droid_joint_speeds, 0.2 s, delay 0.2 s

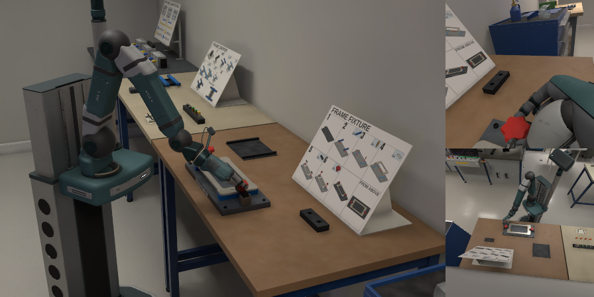R joints -13 9 141 -25 65, 528 146 85, 37 65 -67, 83 -55 -8, 14, tips 8 29 123, 15 70 127, 7 45 63. Torso joints 549. Base. Camera 1260 -1150 807, -49 79 -38, 85 52 0

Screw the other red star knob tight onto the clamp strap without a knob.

[0.00, 0.00, 0.00, 0.00, 0.00, 1.00, -0.073, -0.104, 0.045, -0.027, 0.137, 0.066, 0.000, 0.000, 0.000, 0.000, 0.000, 0.000, 0.00]
